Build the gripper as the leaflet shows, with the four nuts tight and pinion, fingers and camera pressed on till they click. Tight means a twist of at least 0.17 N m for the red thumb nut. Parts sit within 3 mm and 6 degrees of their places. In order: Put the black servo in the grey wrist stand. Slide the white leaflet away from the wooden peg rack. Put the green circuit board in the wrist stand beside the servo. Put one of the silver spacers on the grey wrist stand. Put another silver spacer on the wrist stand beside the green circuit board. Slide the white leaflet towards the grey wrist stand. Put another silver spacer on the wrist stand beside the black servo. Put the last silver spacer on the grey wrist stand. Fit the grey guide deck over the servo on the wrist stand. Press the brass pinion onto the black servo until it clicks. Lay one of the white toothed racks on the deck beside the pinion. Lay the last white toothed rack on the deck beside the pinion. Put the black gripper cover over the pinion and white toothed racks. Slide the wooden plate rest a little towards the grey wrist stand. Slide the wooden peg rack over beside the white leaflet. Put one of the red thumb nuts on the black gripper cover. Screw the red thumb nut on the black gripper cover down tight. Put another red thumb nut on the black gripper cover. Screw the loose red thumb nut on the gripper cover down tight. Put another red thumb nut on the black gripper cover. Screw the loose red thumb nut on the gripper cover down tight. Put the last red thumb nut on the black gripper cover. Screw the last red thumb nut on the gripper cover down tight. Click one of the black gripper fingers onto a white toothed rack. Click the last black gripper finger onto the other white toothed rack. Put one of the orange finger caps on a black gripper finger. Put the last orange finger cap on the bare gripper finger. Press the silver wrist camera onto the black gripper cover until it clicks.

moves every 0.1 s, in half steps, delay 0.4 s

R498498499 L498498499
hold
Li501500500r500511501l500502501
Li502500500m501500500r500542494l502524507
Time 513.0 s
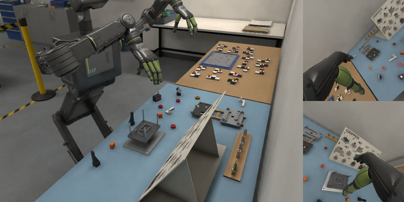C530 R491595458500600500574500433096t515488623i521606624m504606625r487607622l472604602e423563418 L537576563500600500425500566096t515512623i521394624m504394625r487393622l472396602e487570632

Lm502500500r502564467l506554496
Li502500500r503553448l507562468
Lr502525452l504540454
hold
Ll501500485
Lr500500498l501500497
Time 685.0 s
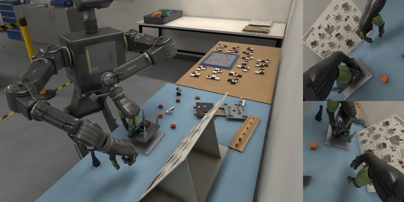C530 R468655397501600500584499554031t515524625i524570625m506569625r490540566l479539559e384593415 L471648441505600499421505561004t516463624i524446626m507443625r490457556l478458551e509577496

Lt500502500i500498500m500498500
Lt500504500i500496500m500496500
Lt500508500i499489498m500491500r500501502l500501501
Lt499509500i500487497m500491500r500504504l501502505
L501498504t499504500i500490498m500495500r500501505l500501503
Li500498500r500503505l501502505
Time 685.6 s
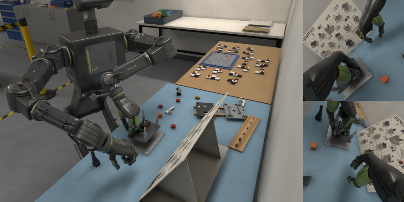C530 R468655397501600500584499554031t515524625i524570625m506569625r490540566l479539559e384593415 L471649441505600499421505561007t516465624i524444627m507442625r490457556l478458551e509577496

L501488503m500501500r500500506l501501504
L501472503
L501458503
L501448503r500500502l500500501
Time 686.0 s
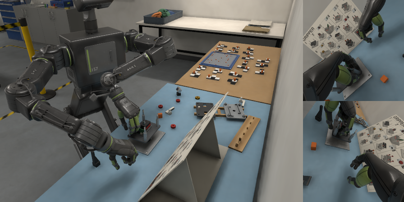C530 R468655397501600500584499554031t515524625i524570625m506569625r490540566l479539559e384593415 L470649441505600499421505561025t515473624i524433625m507433625r490459560l478460555e509577496

L503448503l500500501e501468509
L505454504
L517466512t500512500i500488500m500488500
L540476521500498500500t500522500i500478500m500478500
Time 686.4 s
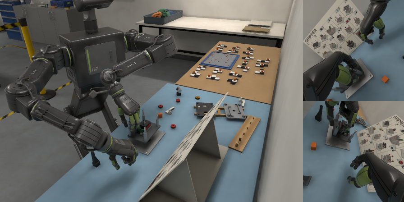C530 R468655397501600500584499554031t515524625i524570625m506569625r490540566l479539559e384593415 L471642441505600499421505561022t515472624i524434625m507434625r490459565l479461559e510573497

L564482531500496500500i500480500
L582488538500494500500e560490557
L593494544500490500500e563492566
L596498547499488502500e561498572
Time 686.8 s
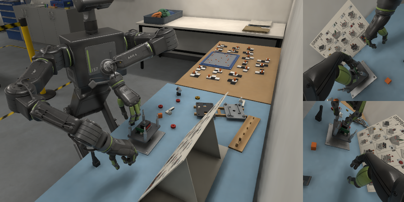C530 R467655397501600500584499554031t515524625i524570625m506569625r490540566l479539559e384593415 L473634442505600499421505561033t515477624i524429626m507429625r490460566l479461559e514568501

L598502548499486502500e558502575
L598504548502486501500
L598506548502486501500
L599506546500486500500
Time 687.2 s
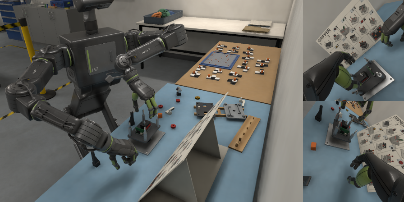C530 R468655397501600500584499554031t515524625i524570625m506569625r490540566l479539559e384593415 L492632451505600499417505556066t515494624i524413625m507413625r490460566l479461559e527567516

L599506546500488500500e534508580
R499496502 L596508547500488500500e527506580
L596510547500488500500
L597510545500488500500
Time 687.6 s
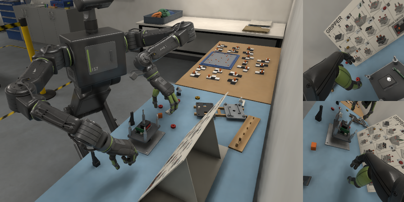C530 R468655397501600500584499554031t515524625i524570625m506569625r490540566l479539559e384593415 L513633461504600500412503547066t515494624i524413625m507413625r490460566l479461559e538569534

L597512545500488500500
L597514545499488502500e508514561
L595516545499488502500
L595516545500488500500
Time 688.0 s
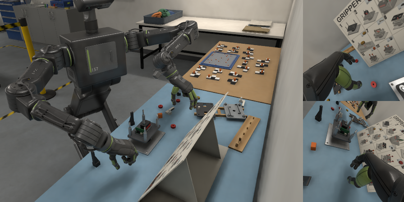C530 R468655397501600500584499554031t515524625i524570625m506569625r490540566l479539559e384593415 L535636471503600500408503539066t515494624i524413625m507413625r490460566l479461559e543572551

L594518546500486500500
L595518545500486500500e500514534
L593522544500486500500e499512529
L593522544498486499500e499512523
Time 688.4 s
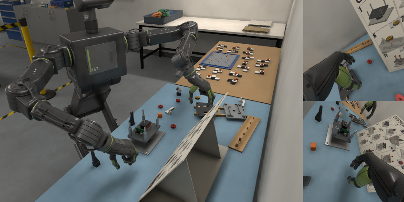C530 R468655397501600500584499554031t515524625i524570625m506569625r490540566l479539559e384593415 L556639481501600500405501531066t515494624i524413625m507413625r490460566l479461559e544576565

L589524543498488499500e500512513
L582522538500490500500
L569518532500492500500
L554516528
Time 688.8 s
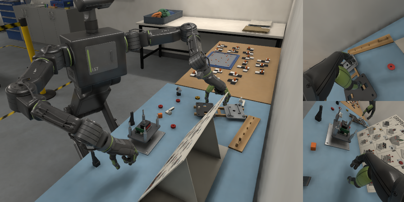C530 R468655397501600500584499554031t515524625i524570625m506569625r490540566l479539559e384593415 L577645491500600500402500520066t515494624i524413625m507412625r490460566l479461559e544579572

L541512521499496497500
L531508516
L522504511
L513502506
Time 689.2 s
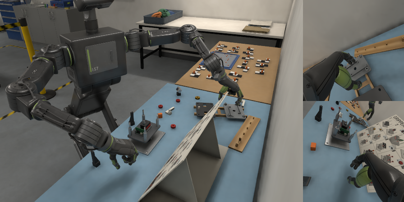C530 R468655397500600500584499554031t515524625i524570625m506569625r490540566l479539559e384593415 L595650500500600500401500514066t515494624i524413625m507412625r490460566l479461559e544581573

L507500504
L505500504
L505500504
hold
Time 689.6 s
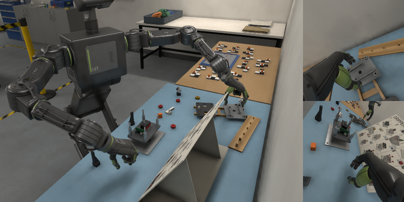C530 R468655397500600500584499554031t515524625i524570625m506569625r490540566l479539559e384593415 L602652503500600500401500512066t515494624i524413625m507412625r490460566l479461559e544583573

hold
hold
hold
hold
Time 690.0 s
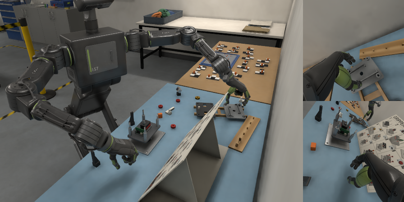C530 R468655397500600500584499554031t515524625i524570625m506569625r490540566l479539559e384593415 L603653503501600500401501512066t515494624i524413625m507412625r490460566l479461559e544583572

L494496500
hold
L496496499
hold
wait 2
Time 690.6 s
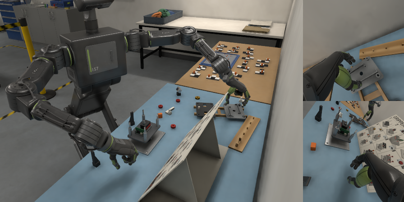C530 R468655397500600500584499554031t515524625i524570625m506569625r490540566l479539559e384593415 L603653503501600500401501512066t515494624i524413625m507412625r490460566l479461559e544583573

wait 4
R496498499
hold
hold
hold
L496514501
L496532501
L496538501e503510484
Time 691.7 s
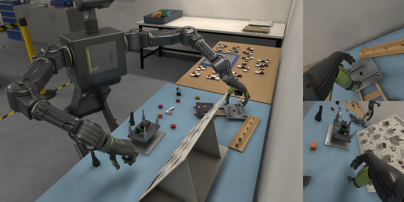C530 R468655397500600500584499554031t515524625i524570625m506569625r490540566l479539559e384593415 L603653503501600500401501512066t515494624i524413625m507412625r490460566l479461559e544583572

L496534501500498500500e501504484
L496520499e502508488
Le499504496
L497496501
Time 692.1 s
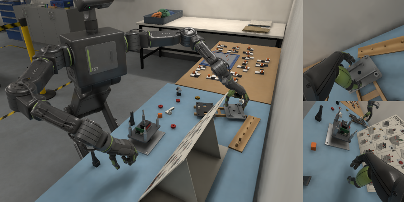C530 R468655397500600500584499554031t515524625i524570625m506569625r490540566l479539559e384593415 L603659503501600500401501512066t515494624i524413625m507412625r490460566l479461559e544585571

L497496501
hold
Lt500494500i500505500m500505500
hold
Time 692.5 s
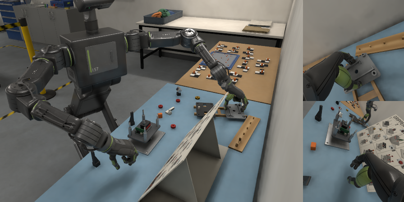C530 R468655397500600500584499554031t515524625i524570625m506569625r490540566l479539559e384594415 L602662503501600500401501512066t515494624i524413625m507412625r490460566l479461559e544585570

Lt500494500m500505500
Lt500495500i500505500m500505500
Lt500496500i500505500m500505500
Lt500496500i500505500m500505500
Li500501500m500501500
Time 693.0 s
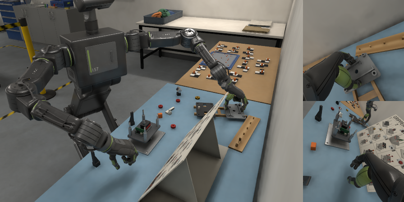C530 R468655397500600500584499554031t515524625i524570625m506569625r490540566l479539559e384593415 L602662503501600500401500512057t515489624i524417625m507417625r490460566l479461559e544585570

Lt501487499i499505500m499505499r500500497l500500498
Lt502478497i499509499m499509498
Lt502476496i499511499m499510498l501500497
Lt502476495i499513498m500512497r500500497l501499497
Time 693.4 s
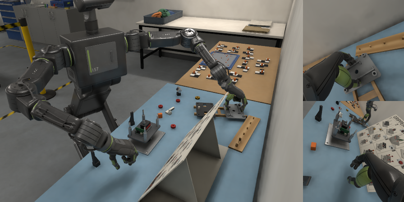C530 R468655397500600500584499554031t515524625i524570625m506569625r490540566l479539559e384594415 L602662503500600500401500512052t515488624i524420626m507420625r490460566l479461559e544585570

Lt501476495m500513497
Lr500500497l500500498
Lr500500497l500500498
hold
L497488501r500499497l500499498
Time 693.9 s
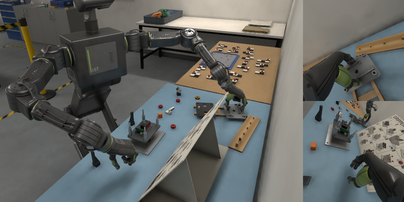C530 R468655397500600500584499554031t515524625i524570625m506569625r490540566l479539559e384594415 L602662503501600500401501512049t515485624i524420626m506420625r490460562l479460555e544585570

L496472501
L487452496500502500500
R496498501 L471436487r499499498l500499498
L450432478500504500500
L431436472500506500500
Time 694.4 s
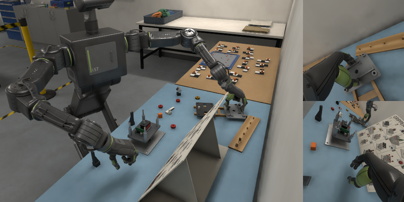C530 R468655397500600500584499554031t515524625i524570625m506569625r490540566l479539559e384594415 L602660503500600500401500512049t515485624i524421626m506421625r491459558l479460553e544585571

L417442465500508500500e499476497
L411452462502510501500r500498499e500478487
L408460459502510501500e500480479
L404466457500510500500e500480473
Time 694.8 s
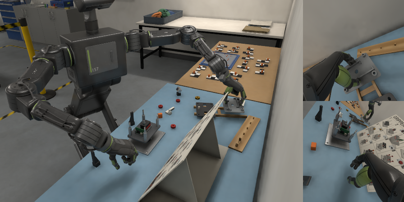C530 R468655397500600500584499554031t515524625i524570625m506569625r490540566l479539559e383594415 L595648500500600500401500514049t515485624i524421626m506421625r490458556l478458551e544580574

L404468459500510500500
L404474459499510502500
L404476459499508502500
L404478459502508501500e497476444
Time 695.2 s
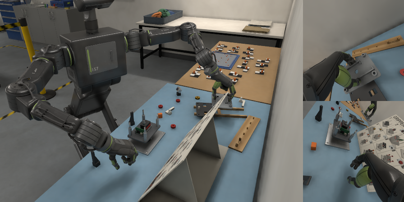C530 R468655397500600500584499554031t515524625i524570625m506569625r490540566l479539559e384593415 L576638491501600500402501521049t515485624i524421626m506421625r490457555l478458551e544576571

L404480459502508501500e494474439
L404482459500508500500e491480434
L404484459500508500500e488482431
L404484459500508500500e484482426
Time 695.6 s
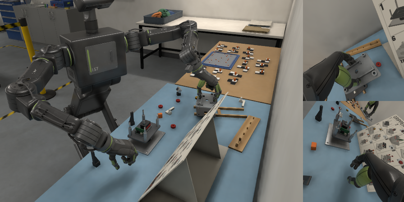C530 R468655397500600500584499554031t515524625i524570625m506569625r490540566l479539559e384593415 L555633481501600500404501527049t515485624i524421626m506421625r490457555l478458551e543572561

L404484459499510502500e478484424
L404486457499510502500e472482422
L404488459500510500500
L404488459500510500500
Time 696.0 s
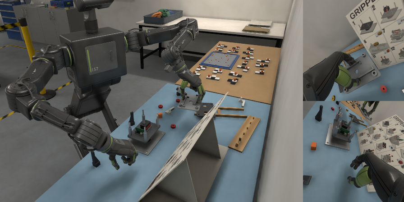C530 R468655397500600500584499554031t515524625i524570625m506569625r490540566l479539559e384593415 L534630471501600500406501533049t515485624i524421626m506421625r490457555l478458551e541567546

L404494459499510502500
L406498460499508502500e451494422
L415502465500506500500
L427506471500506500500
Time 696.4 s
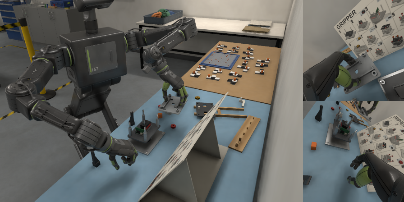C530 R467655397500600500584499554031t515524625i524570625m506569625r490540566l479539559e384593415 L513627461501600500408501540049t515485624i524421626m506421625r490457555l478458551e534564529

L444512478
L461518485
L475520492
L488518498
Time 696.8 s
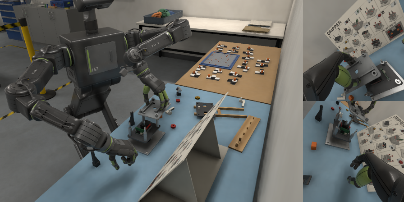C530 R467655397501600500584499554031t515524625i524570625m506569625r490540566l479539559e384593415 L493627452501600500411501545049t515485624i524421626m506421625r490457555l478458551e524564513

L496514501
L499508502
L501502503
L501500503500502500500
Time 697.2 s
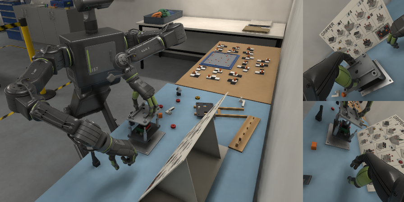C530 R467655397501600500584499554031t515524625i524570625m506569625r490540566l479539559e384593415 L485632449501600500411500546049t515485624i524421626m506421625r490457555l478458551e520567508

hold
hold
L501496504
hold
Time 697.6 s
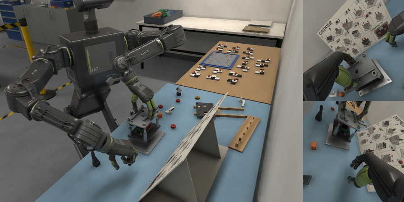C530 R467655397501600500584499554031t515524625i524570625m506569625r490540566l479539559e384593415 L485634449500600500411500546049t515485624i524421626m506421625r490457555l478458551e520567507

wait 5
R503496505
hold
hold
hold
L501500503
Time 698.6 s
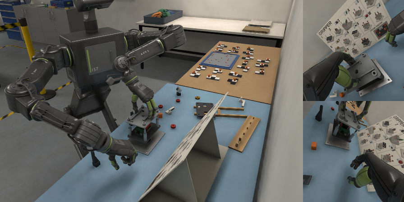C530 R467655397501600500584499554031t515524625i524570625m506569625r490540566l479539559e384593415 L485634449500600500412500547049t515485624i524421626m506421625r490457555l478458551e520567507

L501502503500498500500
L501504503
L501504503
L501504503
L499502502
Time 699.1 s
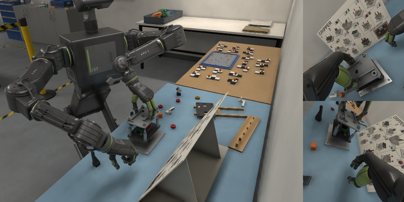C530 R468655397501600500584499554031t515524625i524570625m506569625r490540566l479539559e384593415 L485634449501600500411500546049t515485624i524421626m506421625r490457555l478458551e520568507

L499500504
hold
L501498503
hold
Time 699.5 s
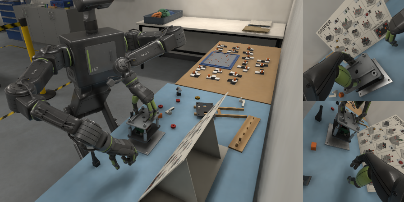C530 R468655397501600500584499554031t515524625i524570625m506569625r490540566l479539559e384593415 L486635448500600500411500546049t515485624i524421626m506421625r490457555l478458551e520569507

hold
hold
L501498504
L503498505e501494503
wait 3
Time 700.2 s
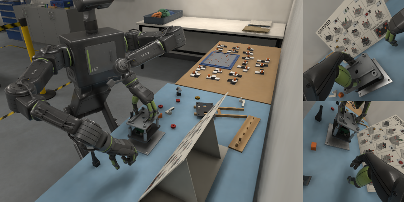C530 R468655397501600500584499554031t515524625i524570625m506569625r490540566l479539559e384593415 L486636449500600500411500546049t515485624i524421626m506421625r490457555l478458551e520569507

hold
hold
hold
L501506504
L501514504
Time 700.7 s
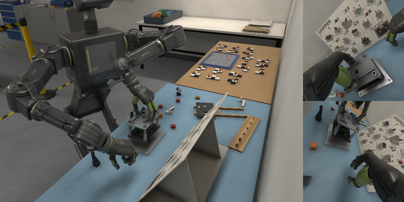C530 R468655397501600500584499554031t515524625i524570625m506569625r490540566l479539559e384593415 L486636449500600500411500546049t515485624i524421626m506421625r490457555l478458551e520568507

L501518503
L501520503
L501520504
L501516504
L501508503
